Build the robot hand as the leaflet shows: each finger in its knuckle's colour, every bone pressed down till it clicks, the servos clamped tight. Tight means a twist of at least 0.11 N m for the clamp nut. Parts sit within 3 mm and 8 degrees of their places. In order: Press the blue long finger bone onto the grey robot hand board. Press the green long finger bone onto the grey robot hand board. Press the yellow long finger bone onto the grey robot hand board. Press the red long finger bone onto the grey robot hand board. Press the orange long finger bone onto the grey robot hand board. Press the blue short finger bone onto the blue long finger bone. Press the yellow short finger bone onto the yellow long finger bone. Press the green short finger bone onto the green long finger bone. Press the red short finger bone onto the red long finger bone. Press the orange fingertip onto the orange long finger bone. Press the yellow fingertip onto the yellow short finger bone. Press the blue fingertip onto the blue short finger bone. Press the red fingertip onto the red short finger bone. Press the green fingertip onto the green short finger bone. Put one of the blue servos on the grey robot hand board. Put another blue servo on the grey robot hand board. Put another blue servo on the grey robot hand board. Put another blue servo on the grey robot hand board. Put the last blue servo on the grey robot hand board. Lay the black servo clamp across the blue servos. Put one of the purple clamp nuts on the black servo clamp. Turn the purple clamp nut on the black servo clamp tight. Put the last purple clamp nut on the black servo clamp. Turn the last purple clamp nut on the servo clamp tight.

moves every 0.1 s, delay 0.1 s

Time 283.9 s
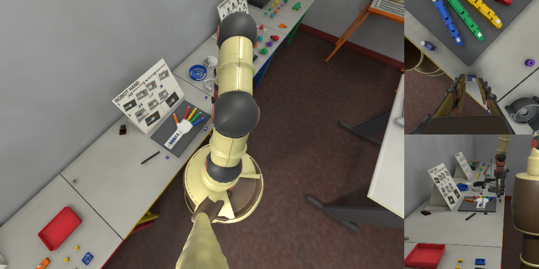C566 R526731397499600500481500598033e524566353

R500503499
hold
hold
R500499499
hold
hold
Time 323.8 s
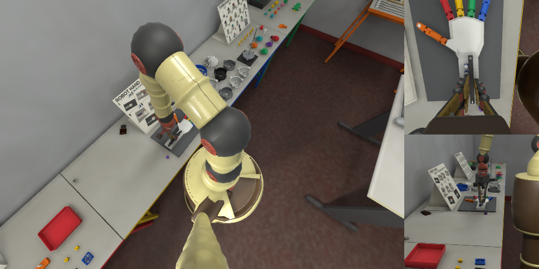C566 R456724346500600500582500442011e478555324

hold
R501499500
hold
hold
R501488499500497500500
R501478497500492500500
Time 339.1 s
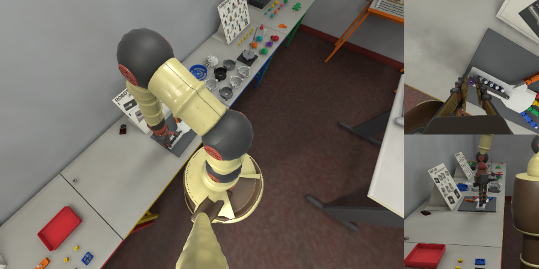C566 R447721334500600500510500600019e473553315

R500499500500500501500
R501499500500510501500
R501499500500526501500
R500499500500538500500
R500499500499543500500
R500499499499543501500
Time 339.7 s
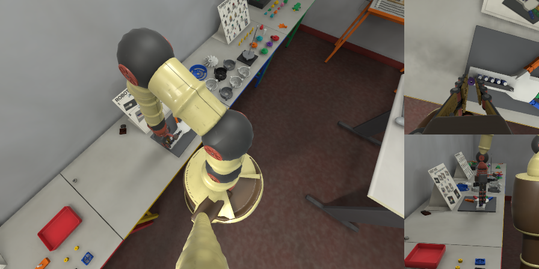C566 R447721334500600500539500592019e474553315

R500499499500543501500
R500499499500543500500
R500499500500543500500
R500499500500543501500
R500499500500543501500
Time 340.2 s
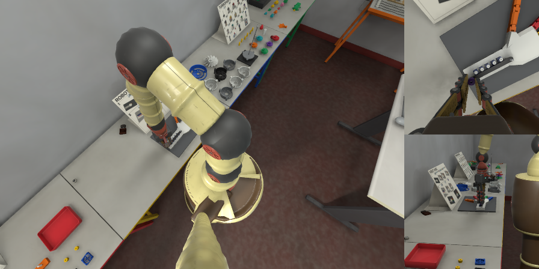C566 R448721334500600500591500541019e473553315

R500499500500543500500
R500499500500543500500
R500499500500543501500
R500499500500543501500
R500499500500542500500
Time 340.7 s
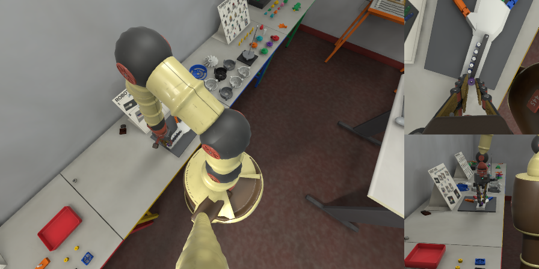C566 R448721334500600500595500468019e473552316

R500499500500543500500
R500499500500543500500
R500499500500543501500
R500499500500543501500
R500499500500543500500
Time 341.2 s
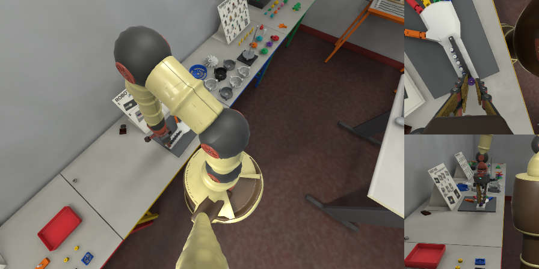C566 R448721334500600500548500412019e472552316

R500499500500543500500
R500499500500532500500
R500499500500516501500
hold
hold
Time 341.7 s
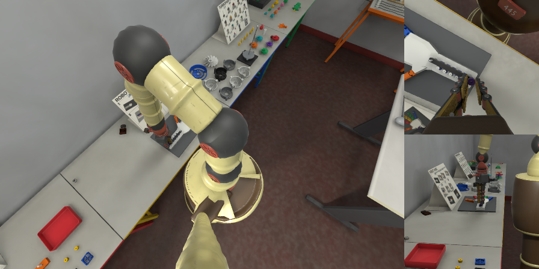C566 R448721334500600500491500400019e472552316

R501499500500500500515
R501499500500500500511
hold
hold
hold
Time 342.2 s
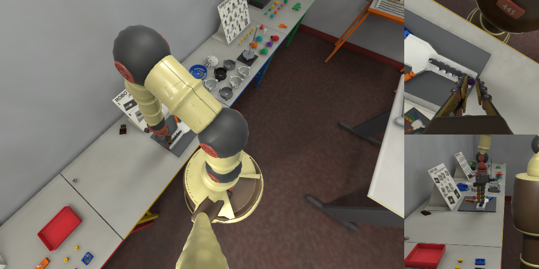C566 R448721334500600500490500401019e472552316

hold
hold
hold
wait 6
R501498500500497500500
R501498500500486500500
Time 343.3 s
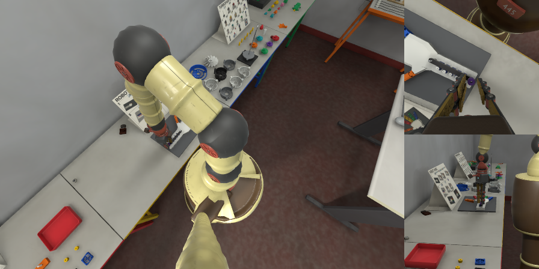C566 R448721334500600500490500401030e472552316

R501498500500474500500
R502499500500468501500
R502499501500467501500
R502499501500467500500
R501498501500466500500
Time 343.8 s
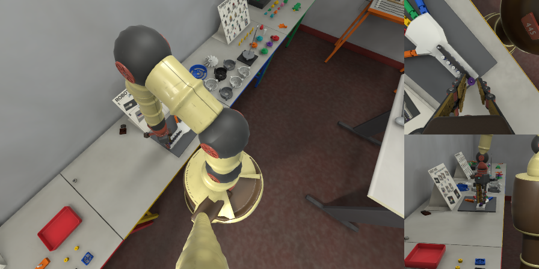C566 R448721334500600500530500405030e473552316

R501498500500466500500
R501498500500467500500
R501499500500467500500
R501499500500467500500
R501499500500467501500
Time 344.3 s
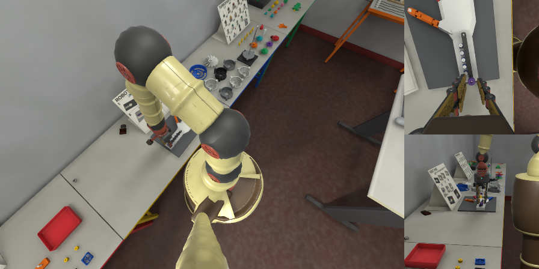C566 R448721334500600500578500438030e473552316

R501498500500467501500
R502499501500467500500
R502499501500467500500
R501499500500467500500
R501498500500467500500
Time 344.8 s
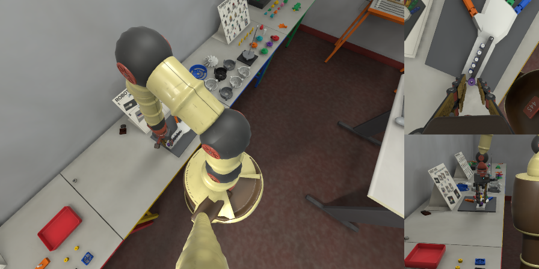C566 R448721335500600500600500491030e473553316

R501498500500467500500
R501499500500467500500
R501499500500467501500
R502499499500467501500
R502498500500467500500
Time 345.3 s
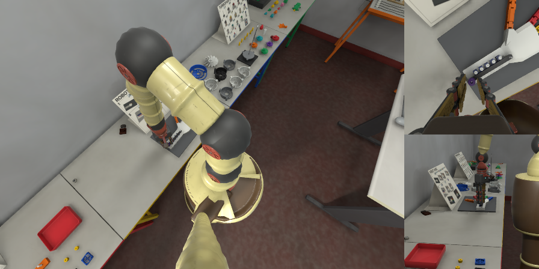C566 R447721335500600500588500547030e473553316

R501498500501466500500
R500498501501466500500
R501499500500467500500
R501499500500467500500
R501499500500467501500
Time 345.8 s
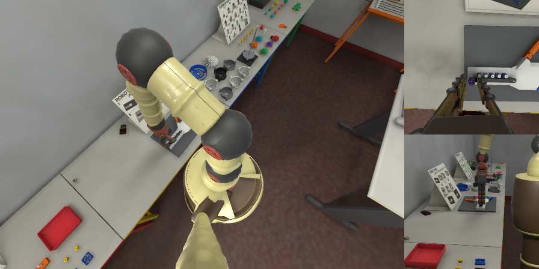C566 R447721334500600500548500588030e473553315

R501498500500470501500
R501498500500481500500
hold
hold
hold
